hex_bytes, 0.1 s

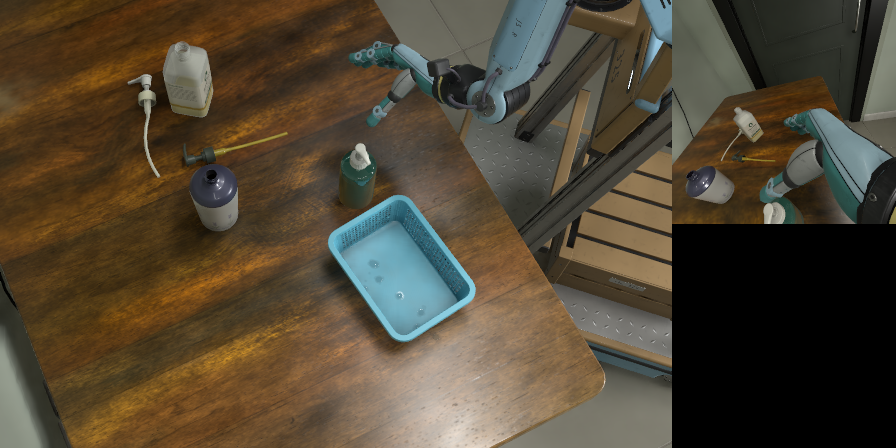R 84 1350 835, -77 62 -16, -20 0 98, 96, tips 15 -12 123, 21 106 124, 4 106 125, -13 107 122, -28 104 102. Camera 1591, 2 91 40, 100 -3 0

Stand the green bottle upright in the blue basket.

78D79681488579977B000800800800800800800800800800800800800800800800
